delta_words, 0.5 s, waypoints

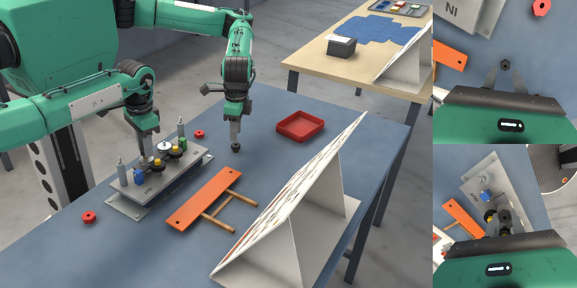R -192 594 826, 1 100 0, -58 0 82, 28. L 54 644 976, 1 100 0, 27 0 96, 36. Base. Camera 713, 0 57 82, 100 1 0

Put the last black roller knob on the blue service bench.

R near 1 tipnear 1 ccw 63 close 12 L right 0 tipaway 0 B500500500
